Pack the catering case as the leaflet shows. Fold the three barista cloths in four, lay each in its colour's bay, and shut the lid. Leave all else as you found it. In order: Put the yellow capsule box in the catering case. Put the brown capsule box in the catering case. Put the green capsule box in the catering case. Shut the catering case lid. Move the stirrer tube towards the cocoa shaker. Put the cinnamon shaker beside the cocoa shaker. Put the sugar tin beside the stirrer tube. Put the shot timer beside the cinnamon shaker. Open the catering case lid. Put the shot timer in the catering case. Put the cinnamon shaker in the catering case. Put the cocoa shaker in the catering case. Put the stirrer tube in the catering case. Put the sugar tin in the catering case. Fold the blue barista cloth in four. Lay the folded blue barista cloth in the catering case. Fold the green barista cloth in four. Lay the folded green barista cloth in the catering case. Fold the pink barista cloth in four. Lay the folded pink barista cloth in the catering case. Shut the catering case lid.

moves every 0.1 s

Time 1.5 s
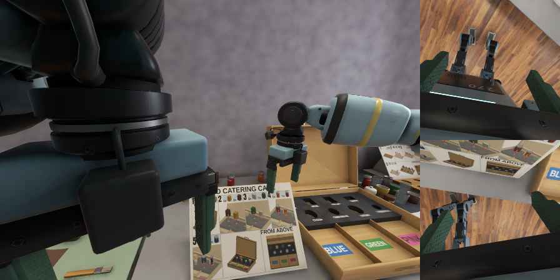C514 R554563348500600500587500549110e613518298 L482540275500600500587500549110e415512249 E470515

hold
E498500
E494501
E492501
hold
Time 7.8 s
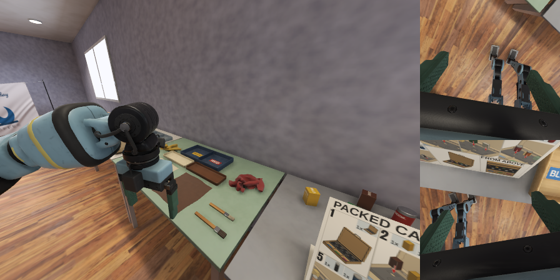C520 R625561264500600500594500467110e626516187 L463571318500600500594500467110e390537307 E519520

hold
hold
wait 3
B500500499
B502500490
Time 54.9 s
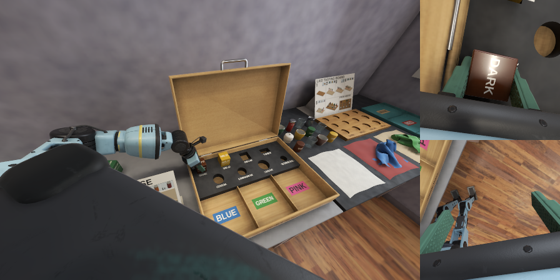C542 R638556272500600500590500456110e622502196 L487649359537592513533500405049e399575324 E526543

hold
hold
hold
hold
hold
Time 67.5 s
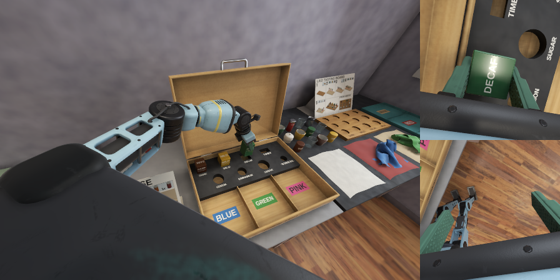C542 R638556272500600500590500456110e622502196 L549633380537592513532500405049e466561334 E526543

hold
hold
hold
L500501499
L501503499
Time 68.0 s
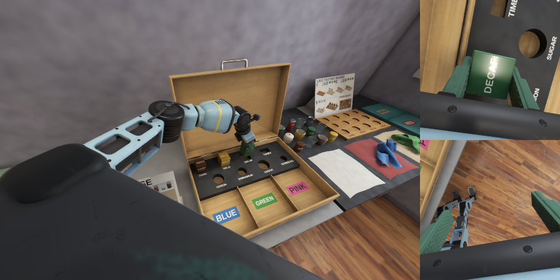C542 R638556272500600500590500456110e622502196 L549634380537592513532500405049e466561334 E526543

L501505500
L500505500
L500505500
L500506500
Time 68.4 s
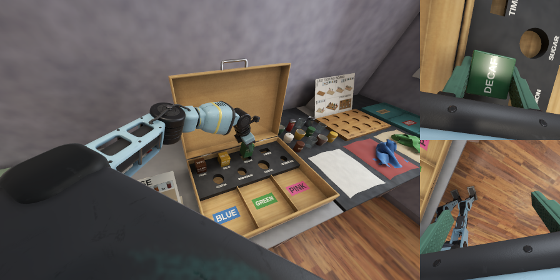C542 R638556272500600500590500456110e622502196 L549635380537592513532500405049e466563334 E526543

L501506500
L500505500
L500505499
L500505499
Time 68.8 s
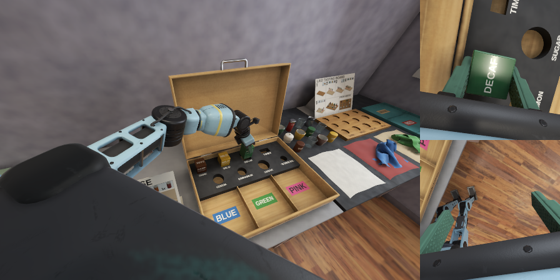C542 R638556272500600500590500456110e622502196 L549638380537592513532500405049e467564333 E526543

L500505500
L500505500e503500499
L500505499
L500504500
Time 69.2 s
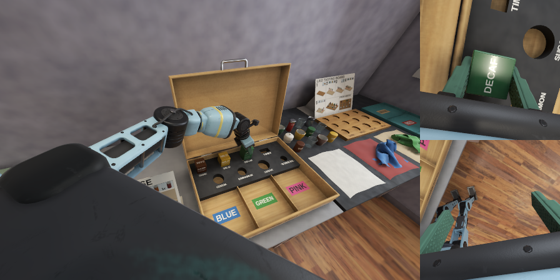C542 R638556272500600500590500456110e622502196 L549641380537592513532500405049e468565333 E526543

L500505500
L500505500
L500506500
L500506500
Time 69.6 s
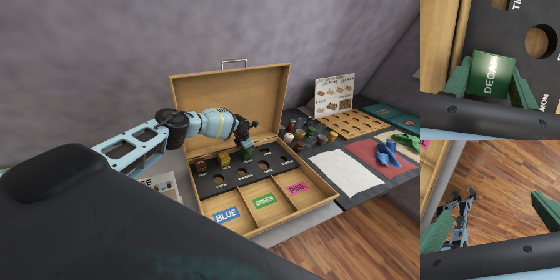C542 R638557272500600500590500456110e622502196 L549643380537592513532500405049e469567332 E526543

L500505499
L500505500
L500505500
L500505500
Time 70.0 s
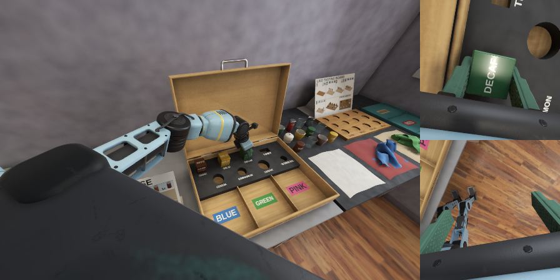C542 R638556272500600500590500456110e622502196 L549645380537592513532500405049e469568331 E526543

L500505499
L500506499
L500506500
L500500500
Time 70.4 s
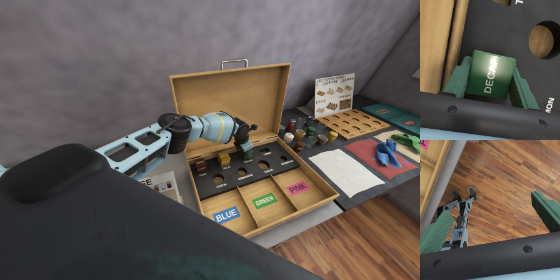C542 R638556272500600500590500456110e622502196 L549647380537592513533500405049e470570331 E526543

hold
hold
hold
hold
hold
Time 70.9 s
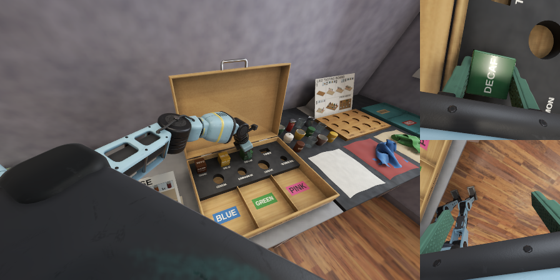C542 R638556272500600500590500456110e622502196 L549647380537592513532500405049e470569331 E526543

L500500500500500500514
L500500500500500500506
hold
hold
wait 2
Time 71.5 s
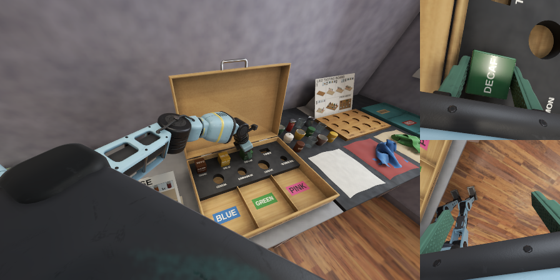C542 R638556272500600500590500456110e622502196 L549647380537592513532500405055e470569331 E526543

L493481498
L486463495
L483454493
L485455489499500500503e471466511
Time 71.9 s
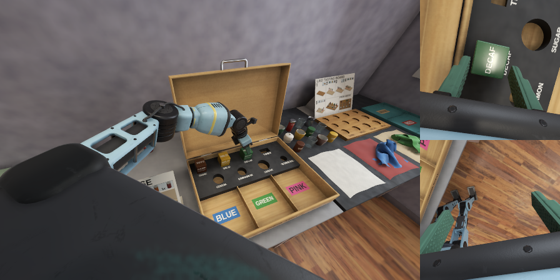C542 R638556272500600500590500456110e622502196 L545637378537592513533501405055e459560336 E526543

L487454489e474466508
L488454489499500500495e476468505
L489455488
L490455489500500501497
